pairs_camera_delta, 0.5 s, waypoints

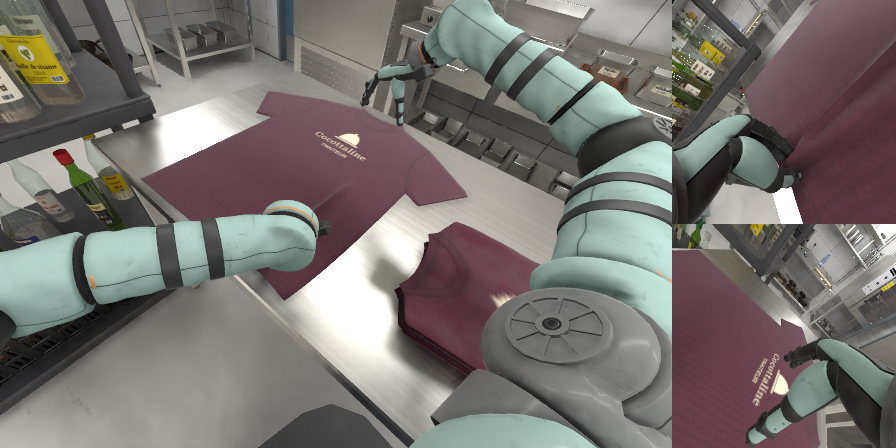R 99 -244 591, -12 64 76, -70 -60 39, 81, tips 13 -10 103, 18 89 104, 3 90 105. L -148 67 525, -12 64 76, 76 55 -35, 17, tips 12 -25 104, 18 -55 105, 4 -55 105. Base. Head -35 40. Camera 473, 12 -64 -76

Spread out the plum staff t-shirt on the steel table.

R: position x=+0 y=+0 z=+1 thumb thumb_x=+0 thumb_y=+0 thumb_z=+0 index index_x=+0 index_y=+0 index_z=+0 middle middle_x=+0 middle_y=+0 middle_z=+0 | L: position x=+0 y=+2 z=+2 rotation rx=-0.1 ry=+0.0 rz=+0.0 grip=-17 thumb thumb_x=+4 thumb_y=-31 thumb_z=-14 index index_x=-1 index_y=+20 index_z=-8 middle middle_x=+0 middle_y=+12 middle_z=-4 | base forward=+0 left=+0 turn_left=+0.0 | head pan=+0.1 tilt=+0.0
